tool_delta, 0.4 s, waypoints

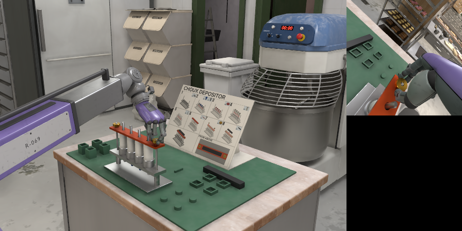R -60 452 1174, 0 100 0, 74 1 -68, 23, tips 16 28 122, 24 66 123, 6 66 122, -9 30 73, -16 31 63. Base. Camera 1550, 0 30 95, 100 0 0

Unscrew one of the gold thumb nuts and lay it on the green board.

R500499500500499395485t500511497i499492498m500497499r500498494l500500496 B500500500
